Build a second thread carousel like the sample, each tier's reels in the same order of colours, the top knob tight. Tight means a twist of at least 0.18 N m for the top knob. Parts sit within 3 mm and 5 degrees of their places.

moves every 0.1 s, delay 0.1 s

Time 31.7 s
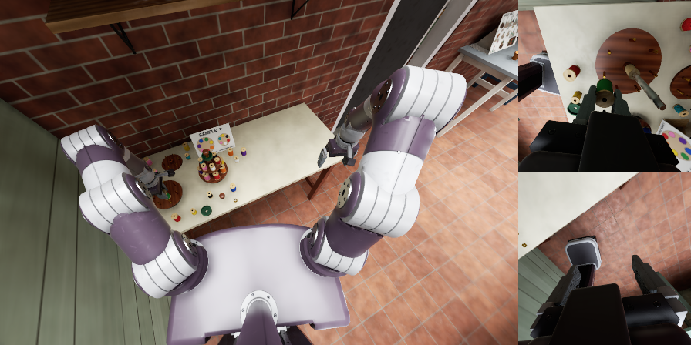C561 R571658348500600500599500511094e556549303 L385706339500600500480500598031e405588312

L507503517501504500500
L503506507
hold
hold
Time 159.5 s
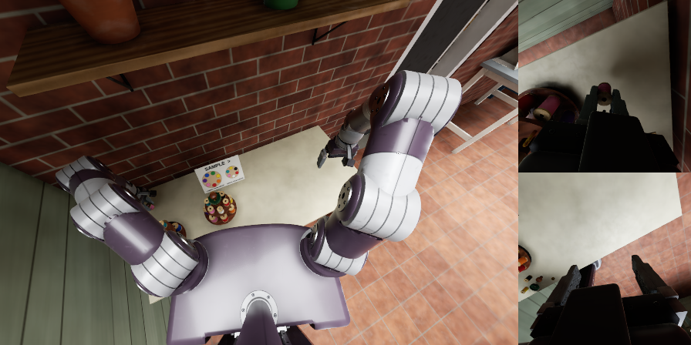C561 R571659348500600500599500511094e556550303 L360720322500600500510500600025e389603299

L505492492
L509485485500499500500
L513478478
L518472471500498500500
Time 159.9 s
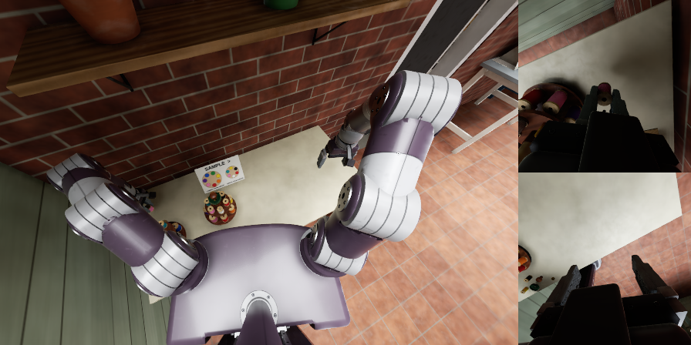C561 R571659348500600500599500511094e556550303 L364714317500600501509499600025e390595296

L522469467
L522466465499498499500
L521465464499498499500
L520468466
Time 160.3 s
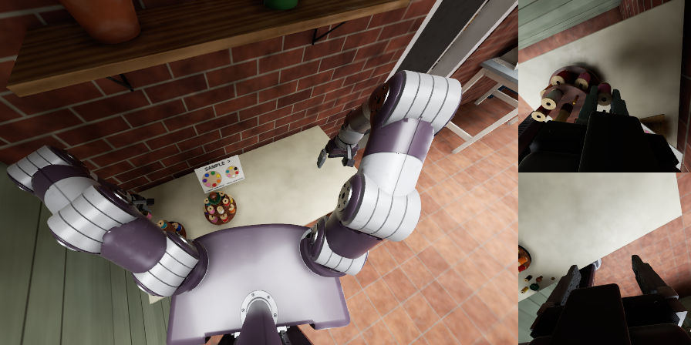C561 R571659348500600500599500511094e556550303 L373699301499600501506499600025e394578288

L518474470499499499500
L514486477499498499500
L510497484
L506505491
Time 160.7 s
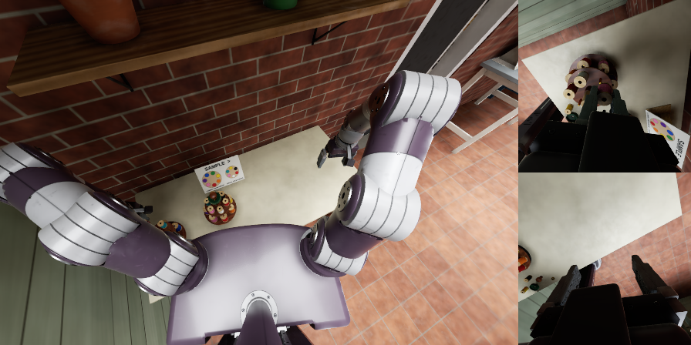C561 R570659348500600500599500511094e555550304 L379694293500600500504500600025e397570282

L503508496
L501506498
L500502499
hold
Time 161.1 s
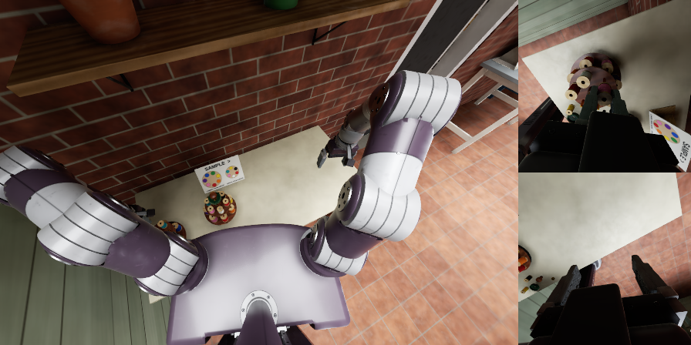C561 R571659348500600500599500511094e556550303 L379697292500600500504500600025e396572282

hold
L501505499
L501511499
L500510500
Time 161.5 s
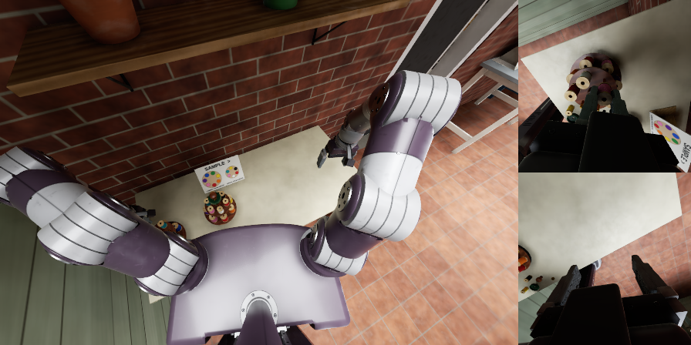C561 R571659348500600500599500511094e556550304 L379700292500600500504500600025e395574283

L499505500
L500503499
L501503499
L501502499
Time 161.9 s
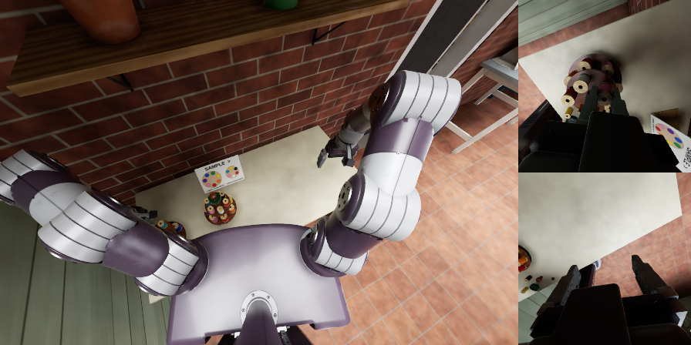C561 R571659348500600500599500511094e556550303 L379702293500600500504500600025e394576284

hold
hold
hold
L500503499
L500508498
